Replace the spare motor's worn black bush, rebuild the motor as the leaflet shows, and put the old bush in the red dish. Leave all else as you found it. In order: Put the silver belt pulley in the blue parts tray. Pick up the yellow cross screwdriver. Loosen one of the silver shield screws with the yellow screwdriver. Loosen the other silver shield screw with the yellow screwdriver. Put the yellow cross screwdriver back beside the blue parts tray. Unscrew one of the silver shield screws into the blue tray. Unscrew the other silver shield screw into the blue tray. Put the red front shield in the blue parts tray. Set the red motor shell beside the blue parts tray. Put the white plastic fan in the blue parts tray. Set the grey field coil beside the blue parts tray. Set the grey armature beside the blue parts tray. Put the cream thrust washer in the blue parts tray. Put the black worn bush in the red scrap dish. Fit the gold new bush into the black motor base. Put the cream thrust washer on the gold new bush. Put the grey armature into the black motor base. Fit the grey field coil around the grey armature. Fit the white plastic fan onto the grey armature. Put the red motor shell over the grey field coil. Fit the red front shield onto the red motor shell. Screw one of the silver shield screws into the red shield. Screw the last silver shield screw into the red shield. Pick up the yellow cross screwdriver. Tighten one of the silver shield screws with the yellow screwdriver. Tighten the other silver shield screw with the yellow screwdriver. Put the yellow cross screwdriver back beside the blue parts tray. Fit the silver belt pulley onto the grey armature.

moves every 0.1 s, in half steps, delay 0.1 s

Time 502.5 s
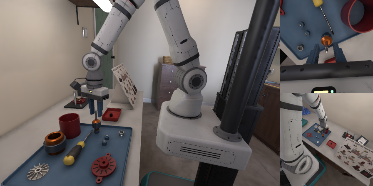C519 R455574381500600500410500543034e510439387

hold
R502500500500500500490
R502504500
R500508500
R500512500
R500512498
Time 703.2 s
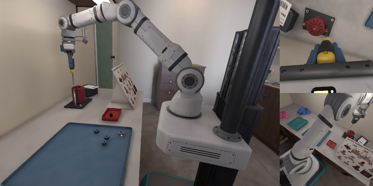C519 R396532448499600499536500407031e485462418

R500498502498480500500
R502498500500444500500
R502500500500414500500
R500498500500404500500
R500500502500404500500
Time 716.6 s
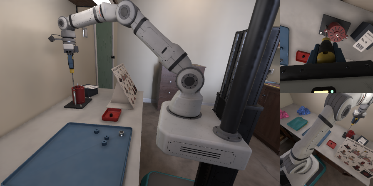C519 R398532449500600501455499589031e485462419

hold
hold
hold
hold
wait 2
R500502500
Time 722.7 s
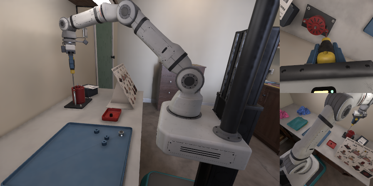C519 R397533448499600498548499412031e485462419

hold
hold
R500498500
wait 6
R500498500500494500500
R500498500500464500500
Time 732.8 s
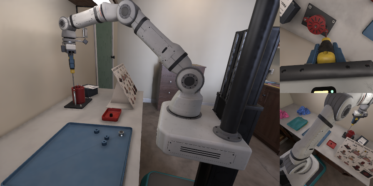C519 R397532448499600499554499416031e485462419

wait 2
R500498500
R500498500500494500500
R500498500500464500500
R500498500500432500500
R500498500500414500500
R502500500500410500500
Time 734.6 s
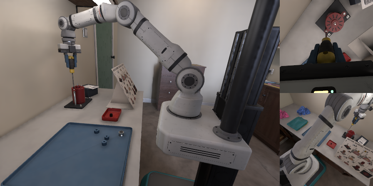C519 R398532449501600500554500584031e484463419

R502498500500408502500
R502500500500410502500
R500498502500410500500
R500500498502408500500
R500500498502408500500
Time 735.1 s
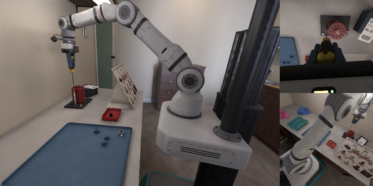C519 R398532450501600501477499597031e484463419

R502498500500414500500
R502498500500446500500
R500500500500478500500
hold
hold
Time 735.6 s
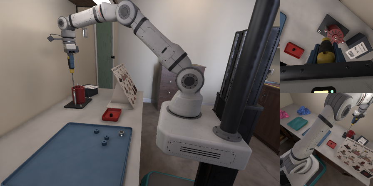C519 R398532449500600501440499580031e485463418

hold
R500502500
R500502500
R500504500
R500504500
R502506500
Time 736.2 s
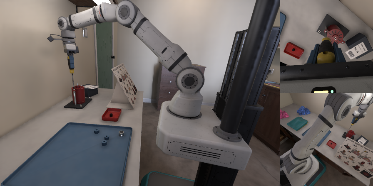C519 R398532450500600501441499580031e484463419

R502506502
R500506500
R500506500
hold
hold
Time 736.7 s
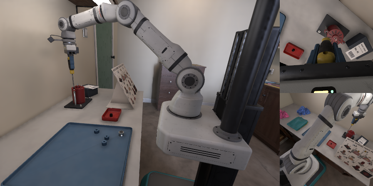C519 R398533450500600501441499581031e484463419

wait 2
R500506500
hold
R500508500
hold
R502510500500512500500
R502510500500532500500
R502510500500550500500
R498510502498556498500
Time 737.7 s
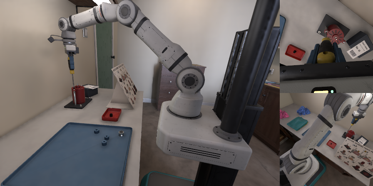C519 R398533449499600501452498588031e485462418

R498510502498558498500
R498510500500558498500
R502508500500558500500
R502508500500558500500
R498510502498558498500
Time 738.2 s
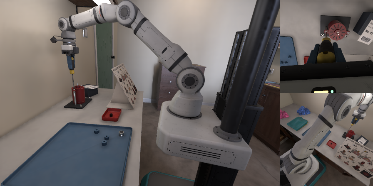C519 R398533449500600501500499600031e485462419

R498510500500558498500
R498510500500558498500
R502508500500558500500
R500508500500558500500
R502510500500558500500
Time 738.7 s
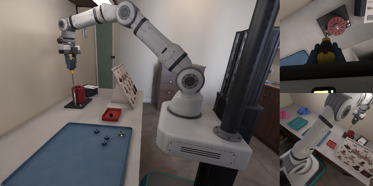C519 R398533449500600500548500588031e485463419

R498510500500558498500
R498510500500558498500
R498510500500558498500
R500510500500558500500
R500508500500560500500
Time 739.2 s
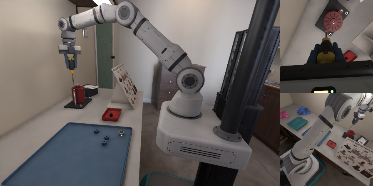C519 R398533448501600500584499554031e484463419

R500508502498560500500
R500510500500558500500
R500510500500558500500
R500508500500558500500
R500510500500558500500
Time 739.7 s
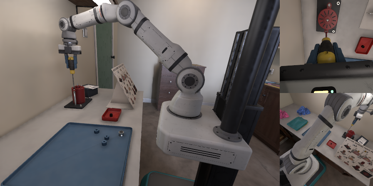C519 R398533448500600499600500506031e485463419

R500510500500558500500
R498510500500558498500
R498508502498558498500
R500510502498558500500
R500510500500558500500
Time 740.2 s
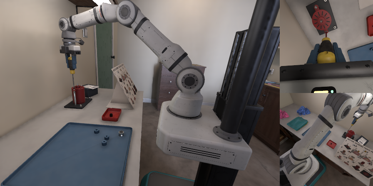C519 R397533448500600498590499457031e485462419

R500510500500558500500
R498508500500558498500
R500510500500558500500
R500504500500544500500
R500498500500518500500
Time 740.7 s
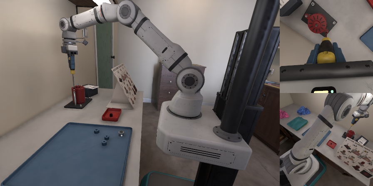C519 R397533448499600499559500419031e485462419

R498496500500498498500
R500496500500492500500
R500496500500494500500
R500496500500496500500
R500496500
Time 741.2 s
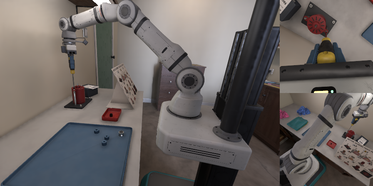C519 R397533448500600499559499419031e485462419

R500494500
hold
hold
hold
R500498500
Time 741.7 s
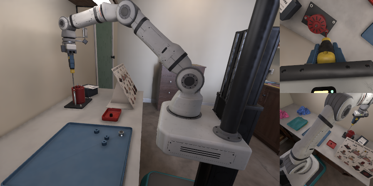C519 R397532448500600499560499420031e485462419

hold
hold
hold
R500500500500480500500
R500500500500446500500
R500500500500420500500
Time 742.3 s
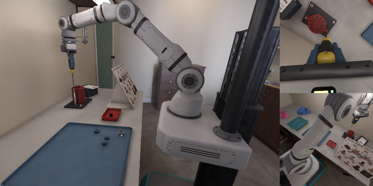C519 R397532448500600499567499426031e485463419

R502498498500410500500
R502498498500410500500
R500498500500410500500
R500500502500410500500
R500500502500408500500
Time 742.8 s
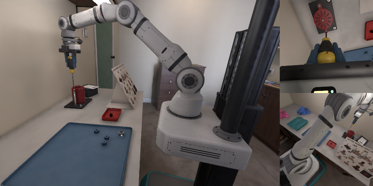C519 R397532448501600499600499494031e484463419

R502498500500408500500
R502498500500410500500
R502498500500410500500
R502498500500408500500
R500498500500408500500
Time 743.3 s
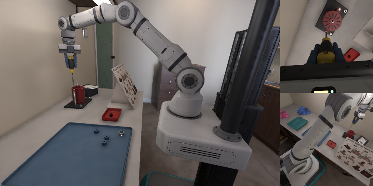C519 R398532449501600500574499568031e484463419

R500498500500408500500
R500500500500410500500
R500500500500410500500
R502498500500408502500
R502498500500408502500
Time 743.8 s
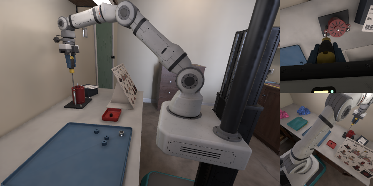C519 R398532449501600501503499600031e484463419

R502498502500410500500
R500500502500410500500
R500500502500428500500
R500498500500462500500
hold
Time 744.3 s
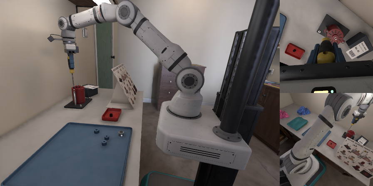C519 R398532450500600501436499577031e485463419

R500500500500498500500
hold
R502498500
hold
hold
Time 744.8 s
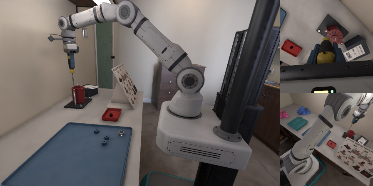C519 R398532450500600501435499576031e485463419

R500500500
R500502500
R500504500
R502506500
R502506500
R500504500
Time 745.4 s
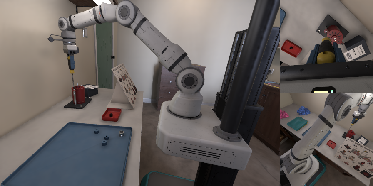C519 R398533450500600501435499576031e485463419

R500506500
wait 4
R500504500
R500506500
hold
R500508500
hold
R500510500500512500500
R502510500500534500500
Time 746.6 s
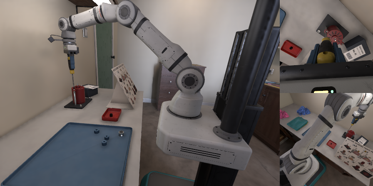C519 R398533450499600501437499578031e485463419

R502510500500550500500
R498508500500556498500
R498508500500558498500
R498508500500558498500
R502510500500558500500
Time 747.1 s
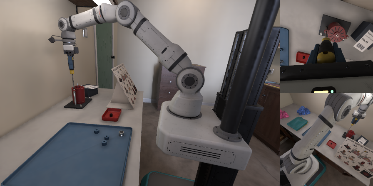C519 R398533449500600501479499598031e484463419

R502510500500558500500
R502508498500558500500
R498508498500558498500
R498510498500558498500
R498510502498556498500
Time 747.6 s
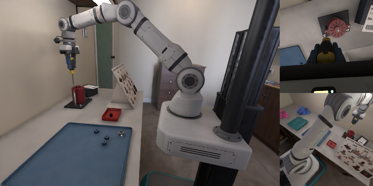C519 R398533449501600501529499596031e484463419

R500510502498556500500
R500508502498558500500
R500510498500558500500
R500510498500558500500
R498508500500558498500
